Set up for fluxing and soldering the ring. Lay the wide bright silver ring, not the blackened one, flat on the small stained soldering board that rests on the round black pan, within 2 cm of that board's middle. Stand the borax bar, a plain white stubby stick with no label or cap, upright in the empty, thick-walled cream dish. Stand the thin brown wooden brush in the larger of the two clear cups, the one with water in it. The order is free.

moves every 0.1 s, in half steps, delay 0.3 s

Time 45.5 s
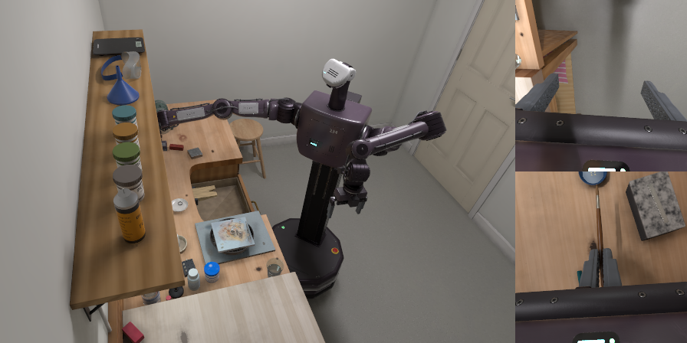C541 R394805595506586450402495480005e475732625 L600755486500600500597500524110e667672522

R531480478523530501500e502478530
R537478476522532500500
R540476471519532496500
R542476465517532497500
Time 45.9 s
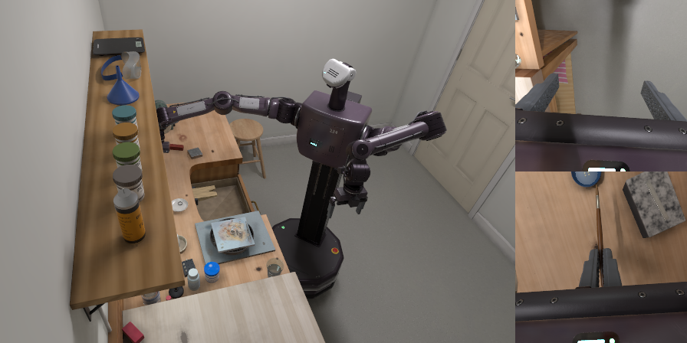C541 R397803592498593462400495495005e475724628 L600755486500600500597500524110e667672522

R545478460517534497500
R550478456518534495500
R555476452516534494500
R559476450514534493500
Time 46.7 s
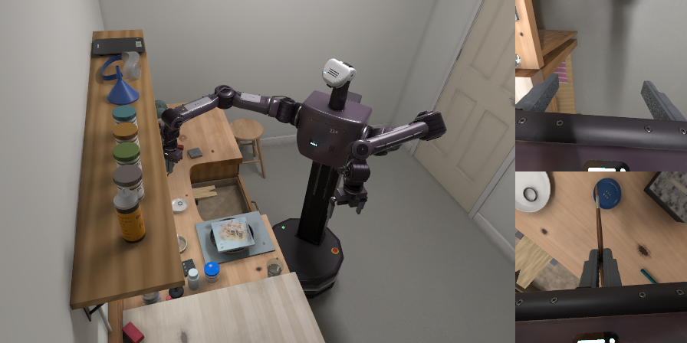C541 R416794575492599491410496543005e476719630 L600755486500600500597500524110e667672522

R573476436509536489500e518456421
R574474434509534489500e523462417
R577476431508534488500e528468418
R578476429507536490500e531474420
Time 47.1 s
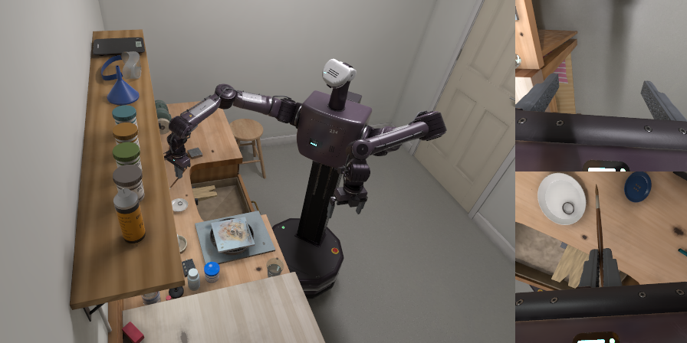C541 R430789562498600502424497565005e477710618 L600755486500600500597500524110e667672522

R580476428507536490500e535480420
R582478427505536489500e537486422
R580478426503536488500e539492423
R581478424503534488500e541498431
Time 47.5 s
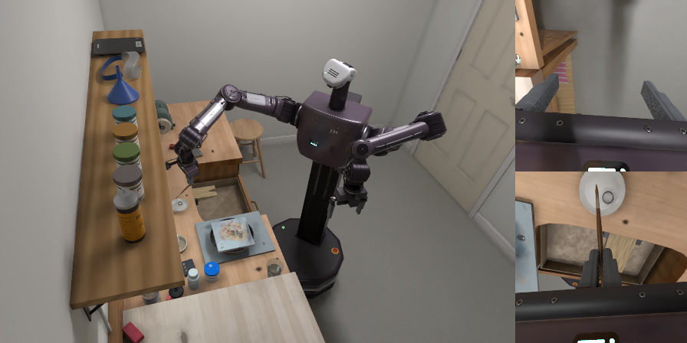C541 R446784546507599508444497583005e483702602 L600755486500600500597500524110e667672522

R583480425503534488500e543500435
R583482425502534487500e544498440
R580482426500534488500e541496448
R580482426500536488500e537498458
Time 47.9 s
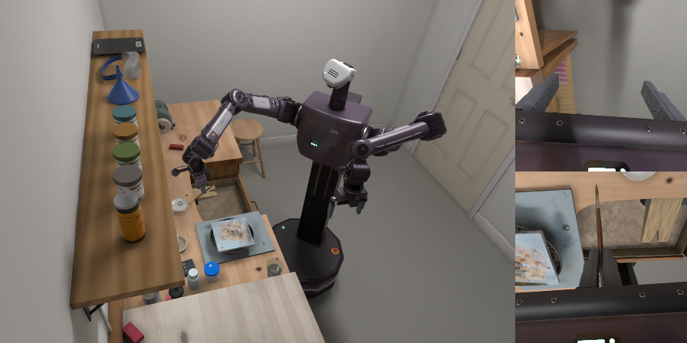C541 R463779529518598508468498595005e491699587 L600755485500600500597500524110e667672522

R580482426499536487500e530504465
R579482423498536489500e525514466
R577484423498536489500e520518470
R575488425496536488500e518520473
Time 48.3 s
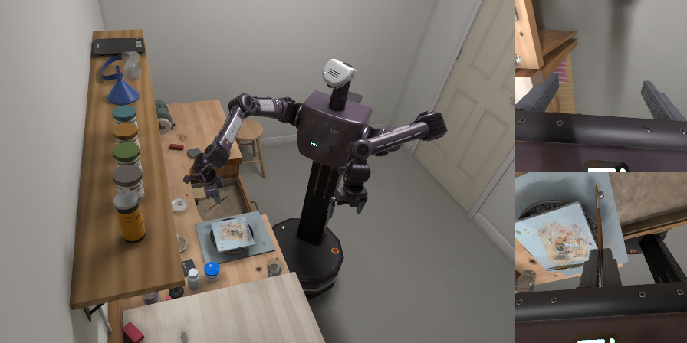C541 R480776512528596504494498600005e499698577 L600755485500600500597500524110e667672522

R574486427495536489500
R573488428495536489500
R569488431495536489500
R567490431495536489500
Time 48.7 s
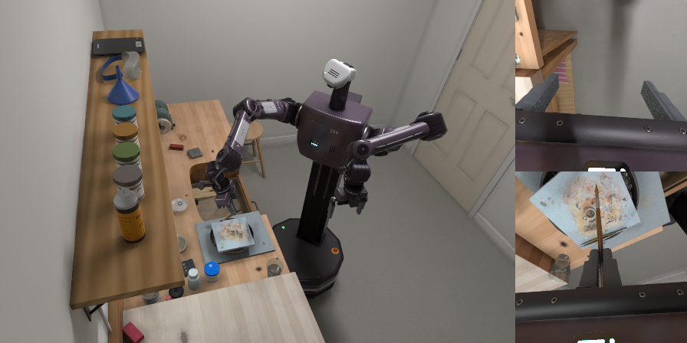C541 R497772494536593493521499598005e503700572 L601756485500600500597500524110e667672522

R563490434492536490500
R561492437491536492500
R557494439491538492500
R556496444491536492500
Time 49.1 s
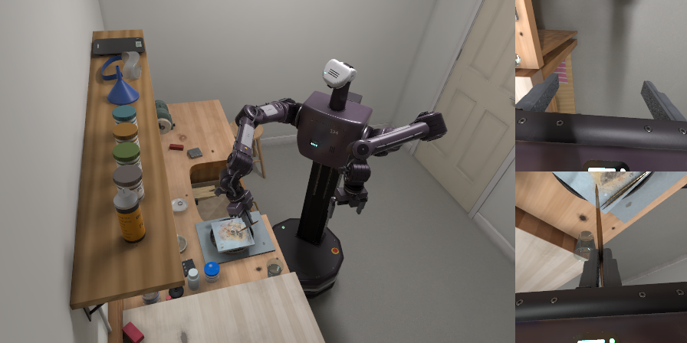C541 R513770478540590480546499589005e506705567 L601755485500600500597500524110e667672523

R551496447491536492500
R546496449493536493500
R541498453492536495500
R537500458489536495500
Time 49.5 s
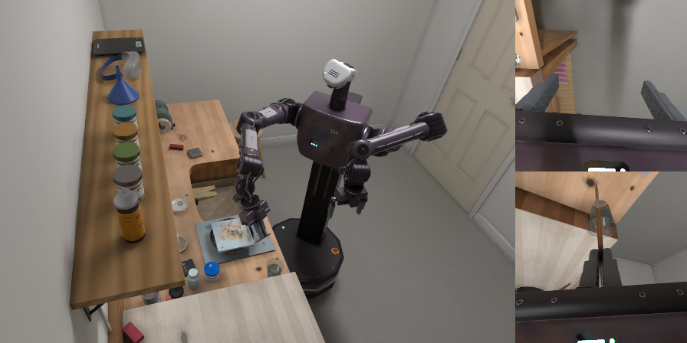C541 R525769463537586464569500572005e506711565 L601755485500600500597500524110e667672523

R534504463489536495500
R526504467491534496500
R520504477491530496500
R514502485492522497500e505510496
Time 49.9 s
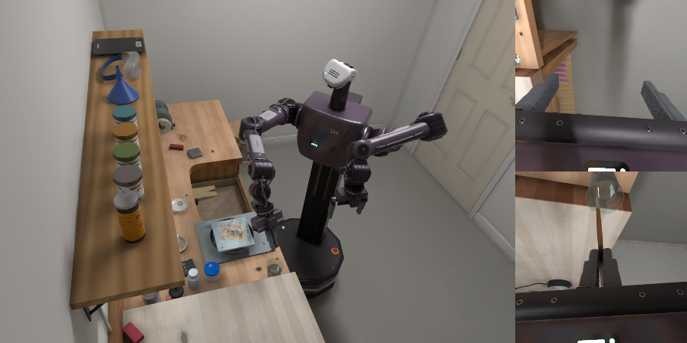C541 R535769452529581450586500551005e508716562 L601756485500600500597500524110e667672523

R506500494496512499500e510498492
hold
hold
hold
